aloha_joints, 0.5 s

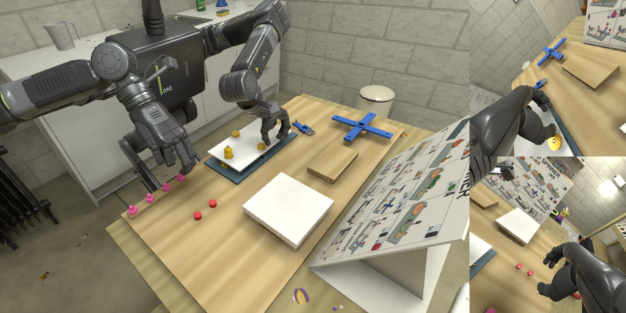R joints 125 66 -94 120 -102 80 -124, 484 -268 165, 0 0 -100, 100 -1 0, 37, tips 15 21 125, 23 73 126, 6 72 125, -10 40 66, -22 39 60. L joints 120 -1 -112 77 98 -107 150, 517 30 69, 0 0 -100, -17 -99 0, 32, tips 12 -26 123, 23 -73 125, 6 -73 125, -10 -40 66, -22 -39 59. Torso joints 181. Base. Camera 879 -467 519, -57 52 -64, 72 69 -8
[2.094, -0.013, -1.960, 1.345, 1.708, -1.860, 2.624, 0.33, 0.012, -0.026, 0.123, 0.023, -0.073, 0.125, 0.006, -0.073, 0.125, -0.010, -0.040, 0.066, -0.022, -0.039, 0.059, 2.176, 1.150, -1.635, 2.097, -1.779, 1.400, -2.168, 0.38, 0.015, 0.021, 0.125, 0.023, 0.073, 0.126, 0.006, 0.072, 0.125, -0.010, 0.040, 0.066, -0.022, 0.039, 0.060, 0.181, 0.000, 0.000, 0.000]

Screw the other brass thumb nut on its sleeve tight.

[2.028, -0.046, -1.858, 1.332, 1.649, -1.941, 2.675, 0.43, 0.017, -0.017, 0.124, 0.023, -0.073, 0.125, 0.006, -0.073, 0.125, -0.010, -0.040, 0.065, -0.021, -0.039, 0.059, 2.177, 1.152, -1.634, 2.101, -1.779, 1.401, -2.166, 0.39, 0.015, 0.021, 0.125, 0.023, 0.073, 0.126, 0.006, 0.072, 0.125, -0.010, 0.040, 0.066, -0.022, 0.039, 0.060, 0.181, 0.000, 0.000, -0.001]
